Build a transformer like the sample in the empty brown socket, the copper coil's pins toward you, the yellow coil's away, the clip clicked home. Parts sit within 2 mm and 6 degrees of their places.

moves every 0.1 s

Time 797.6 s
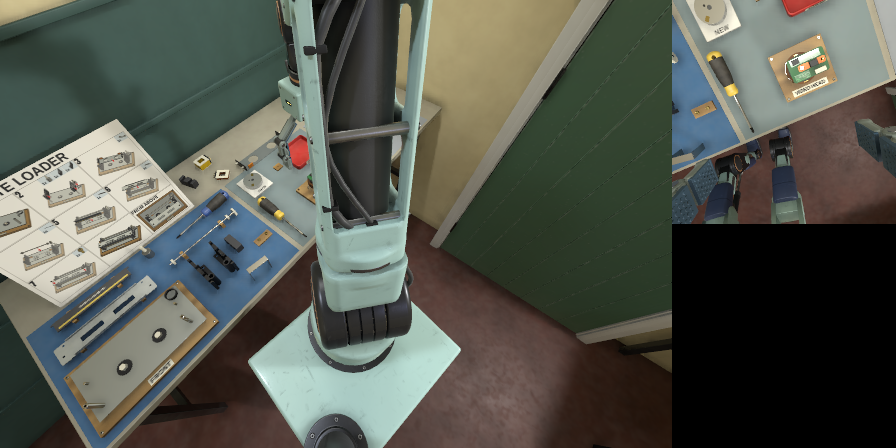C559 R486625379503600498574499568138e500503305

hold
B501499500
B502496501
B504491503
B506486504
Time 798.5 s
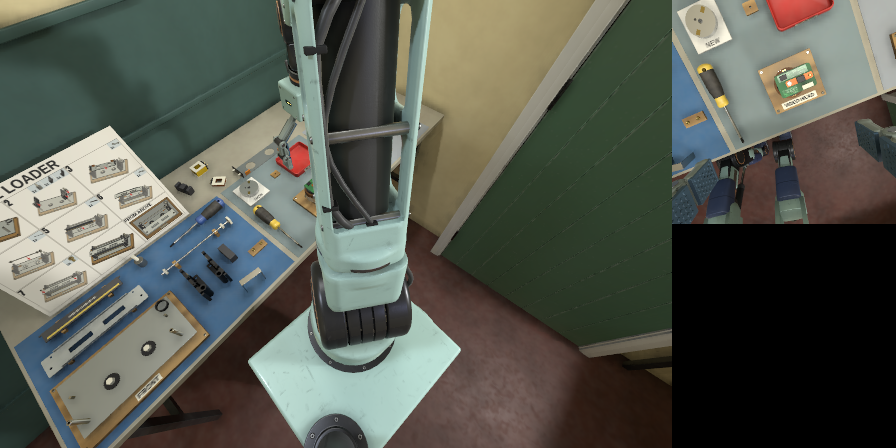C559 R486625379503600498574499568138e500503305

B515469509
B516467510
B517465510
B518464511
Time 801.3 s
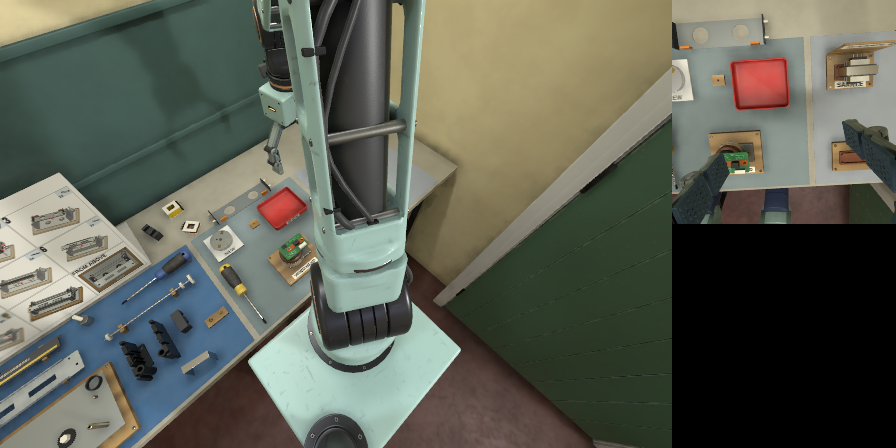C559 R473626378500600501555499584120e498503305

R469504497501483503500
R469505498502484503492
R468506497502484503500
R468507497501483503493
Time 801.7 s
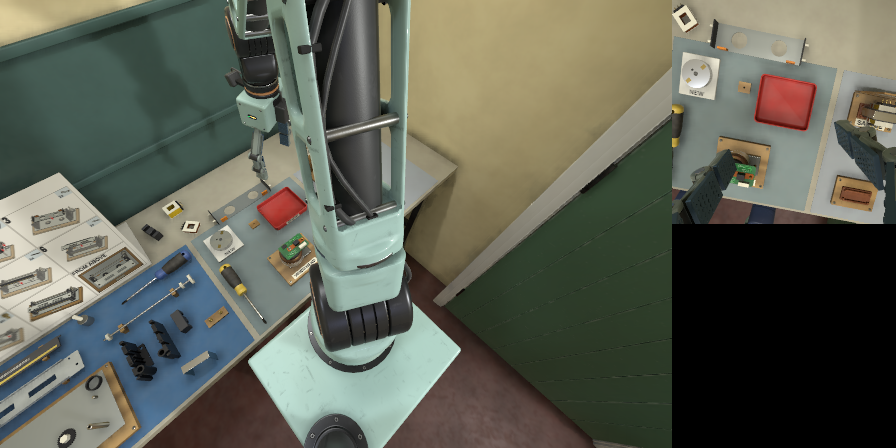C559 R458628377496600503532499595107e496504308

R466508497500483504500
R465509497500484504495
R465509497501484503500
R464510496501483503495
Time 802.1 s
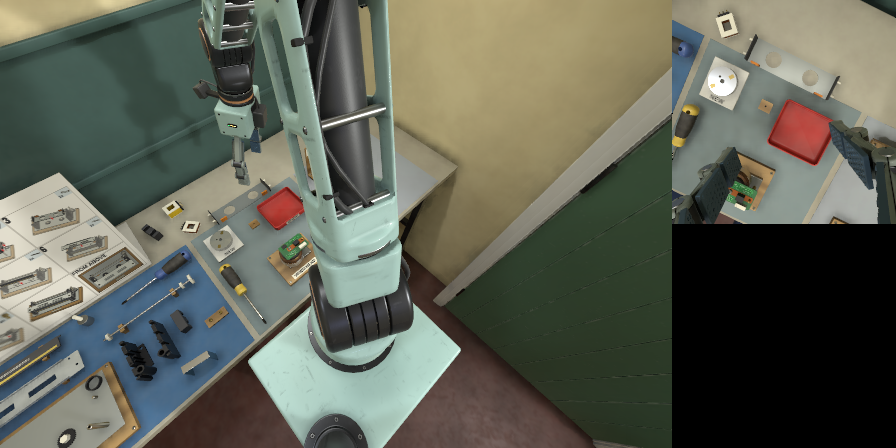C559 R442632375491600502507499600097e492507314

R464510495500483504500
R463511495500483504495
R462511495500483504500
R462511495499484504496
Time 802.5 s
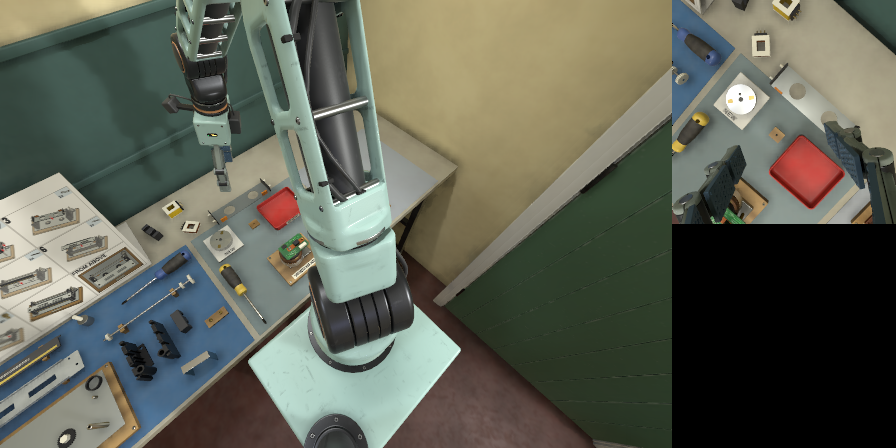C559 R425637373486599498480499598088e487512321

R462512495499484504500
R461513495499484503500
R460513495499483503500
R459514495499483504496
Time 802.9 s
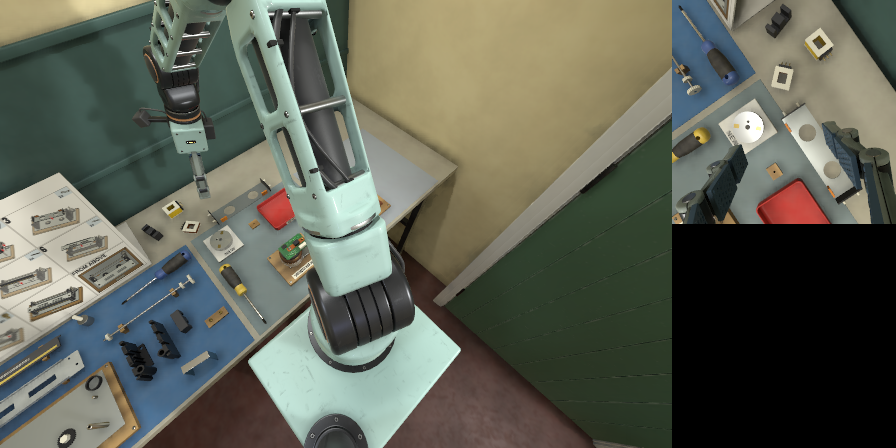C559 R407642370483598492456500590085e480520331

R459516494499484504500
R459518495499484503497
R458520495498484503500
R459522495498485503500
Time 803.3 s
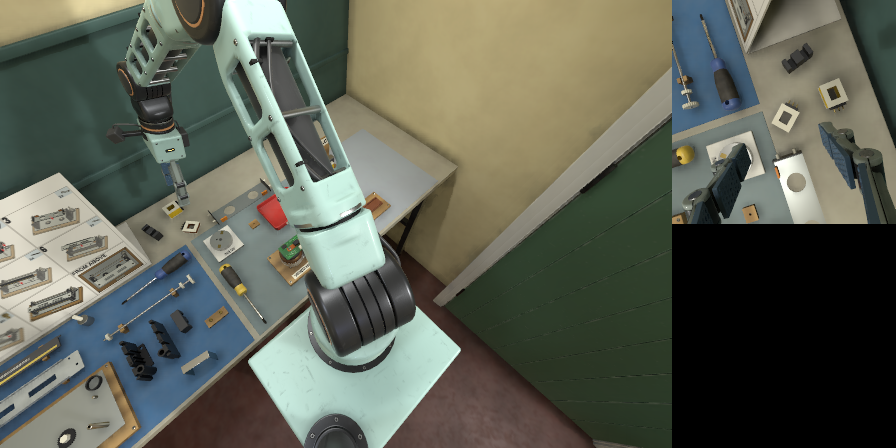C559 R387650366482597484435500576078e469534339

R460523495498486503500
R460524494499486503500
R461527495499487503500
R463527495498487503503
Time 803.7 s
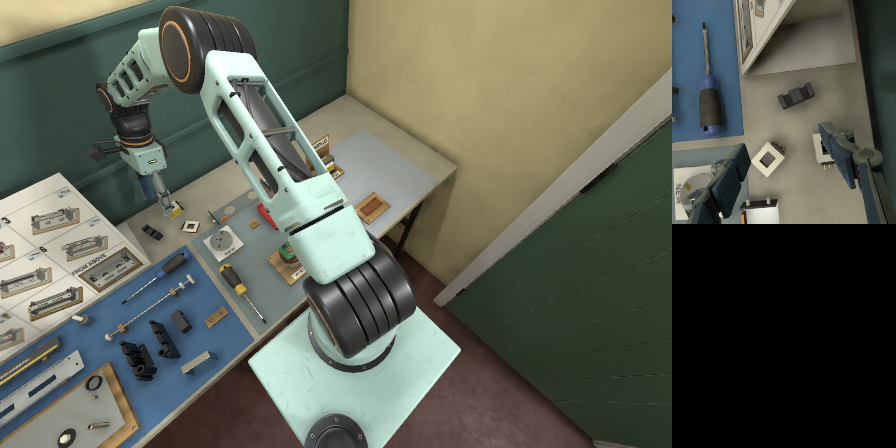C559 R370661362483596477420500560078e456553343

R471522496498490502500
R480515497500493502500
R490506499501497502495
R497501500
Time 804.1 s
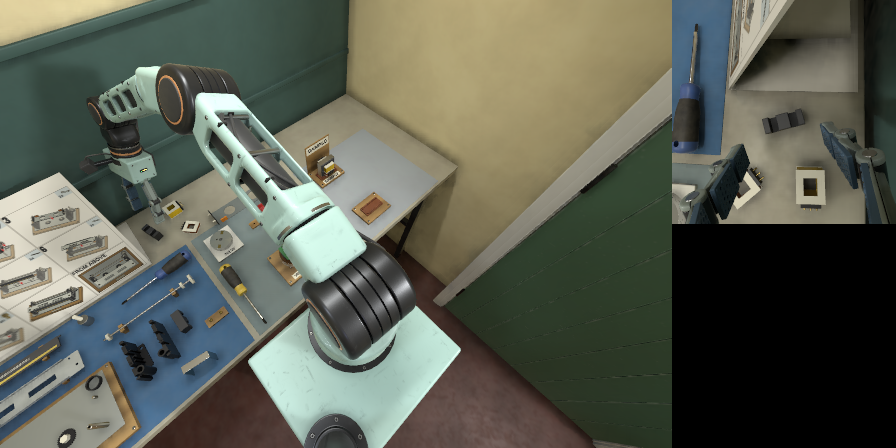C559 R361668360484595474413500550081e448566343

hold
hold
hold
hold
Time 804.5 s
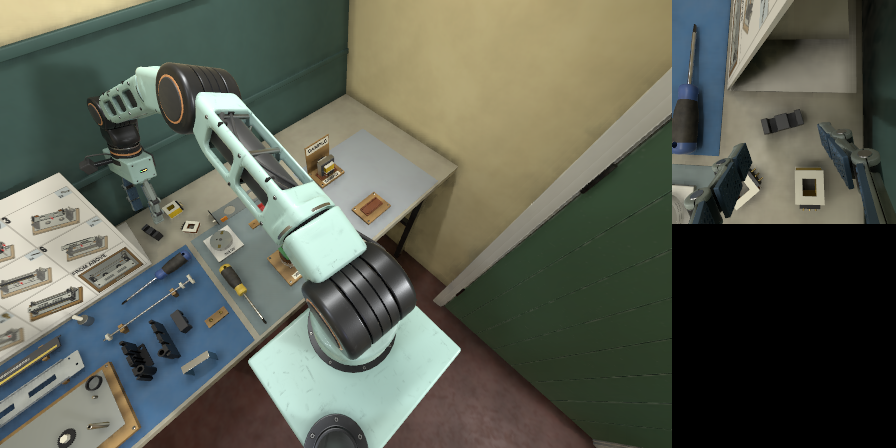C559 R360668360483595474414499550076e448566343

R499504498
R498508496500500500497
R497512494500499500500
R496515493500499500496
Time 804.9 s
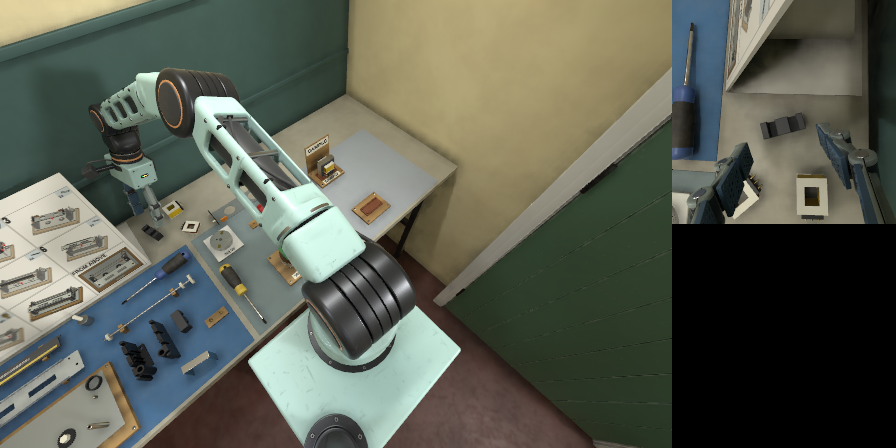C559 R359672358484595474413499550072e447568342

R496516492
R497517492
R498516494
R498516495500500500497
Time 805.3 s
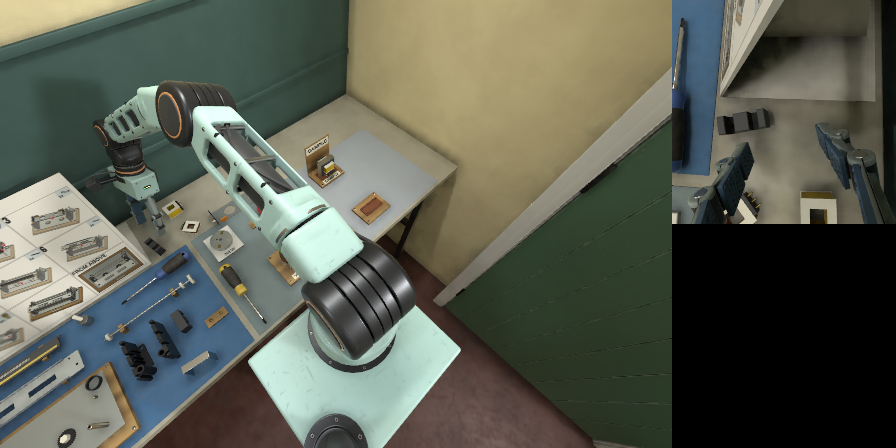C559 R358678356484595474413499550071e445572342

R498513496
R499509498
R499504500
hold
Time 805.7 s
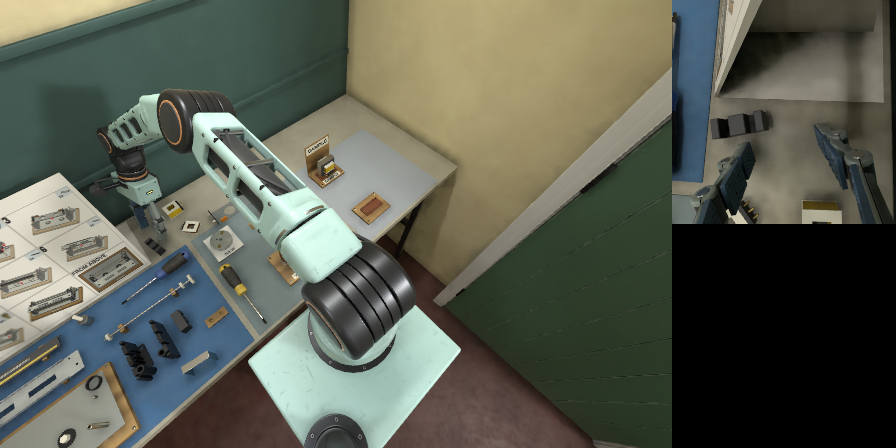C559 R357682355484595474413499549068e444575341

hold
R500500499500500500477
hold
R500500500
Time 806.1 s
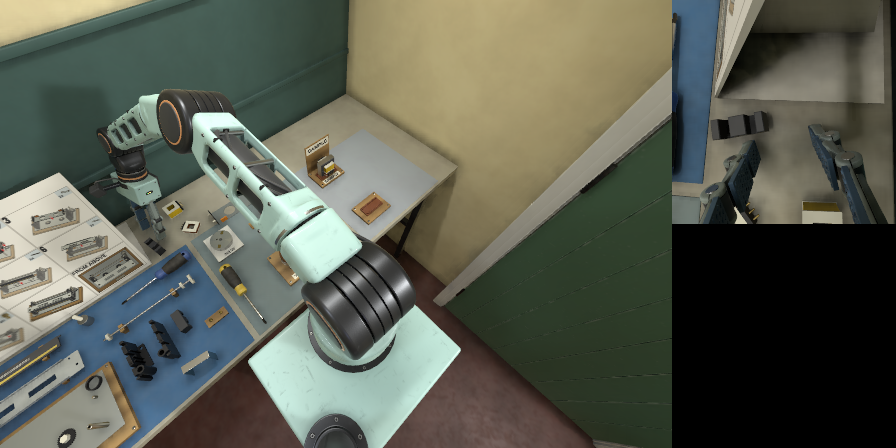C559 R357682354484595474413499549051e444575341

hold
hold
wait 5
R501495502500500500515
R502489504500500500533
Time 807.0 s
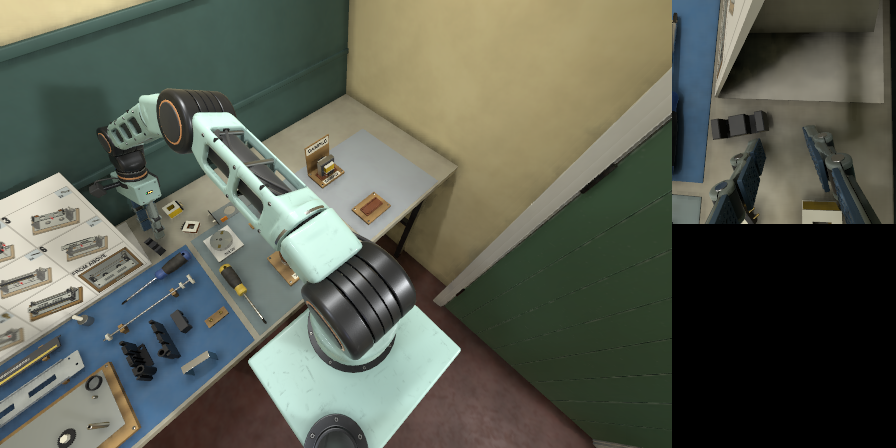C559 R358682355484595474413499549046e444574341

R503485503500501500500
R504484499500502500500
R507488491500503500500
R509494483500503500500
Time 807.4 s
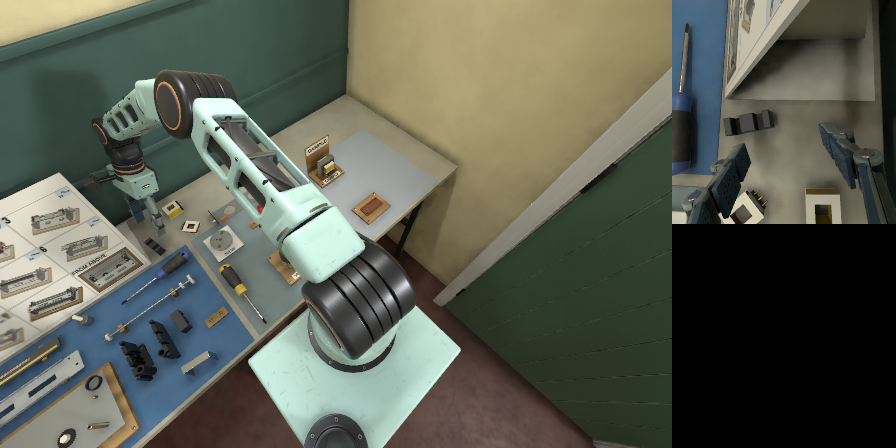C559 R359676355483595474414499551078e447567342

R510499479500503500500
R509502480500503500500
R507503485
R504504490499502499500
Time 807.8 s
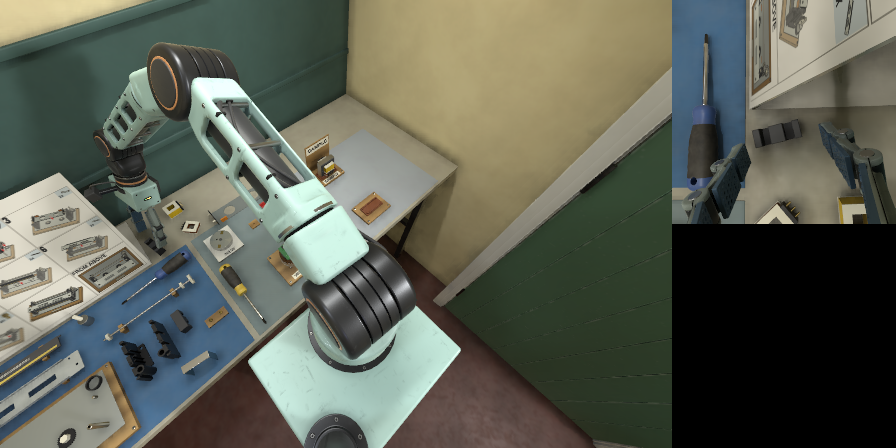C559 R363676347482595475417498555078e450559341

R502502495
R501501498500500500500
hold
R500500500
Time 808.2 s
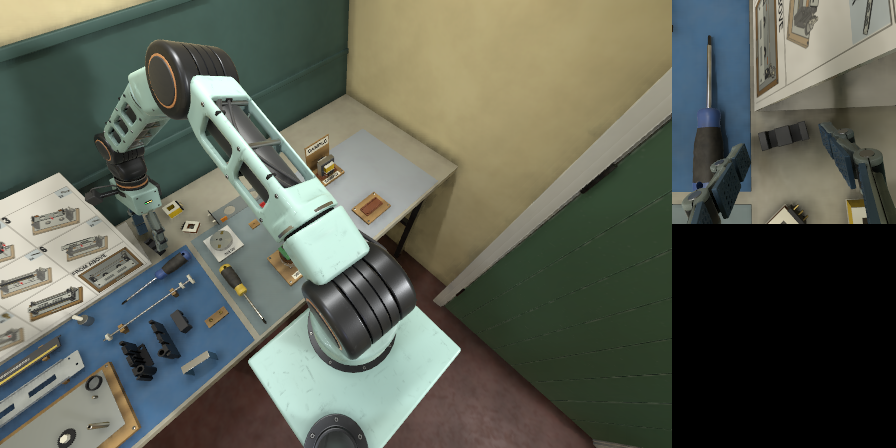C559 R364677345482595475417499556078e450558341

R500500500500500500503
R499503499500500500503
R499505499500500500497
R498506499500500500490
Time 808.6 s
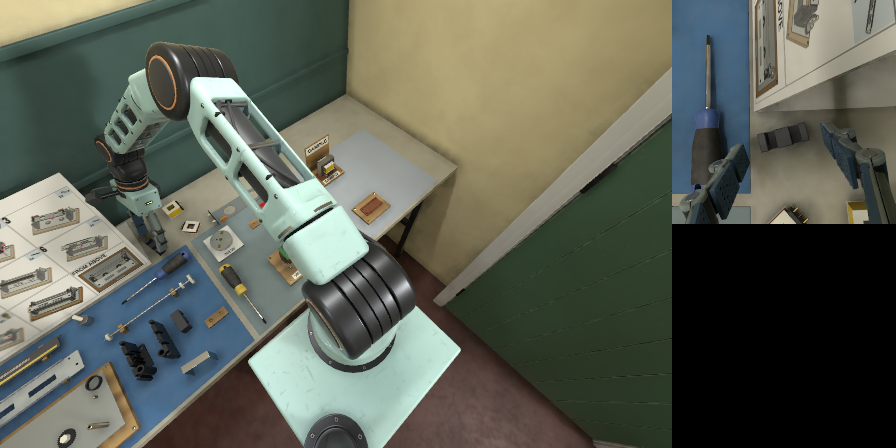C559 R364678345482595475417499556078e450559341

R498505499
R499505499
R499506499
R499506498
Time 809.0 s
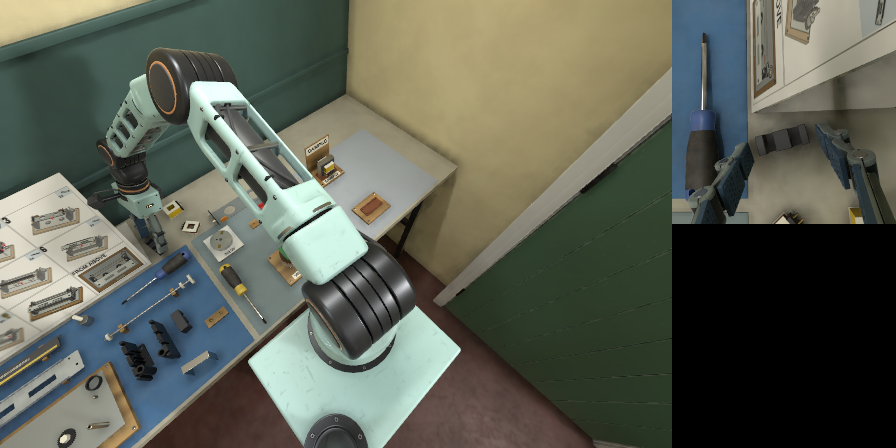C559 R363680344482595475417499556071e449561341

R499506498
R499505499500500500503
R499505499500500500503
R499503499500500500497
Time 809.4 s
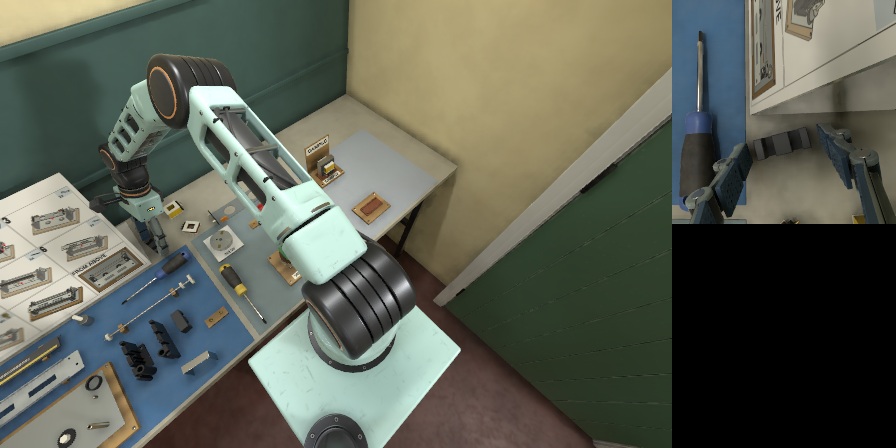C559 R363683343482595475417499556074e448562341

hold
hold
hold
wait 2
R500500500500500500475
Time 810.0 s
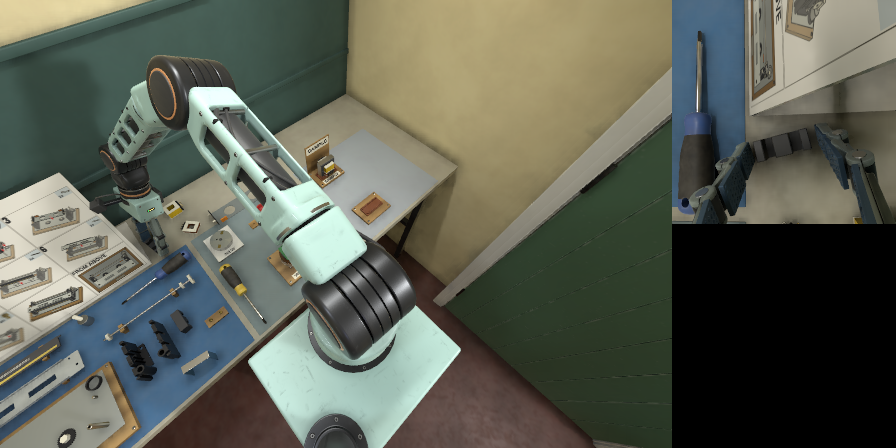C559 R363683343482595475417499556070e448562341

hold
hold
hold
hold
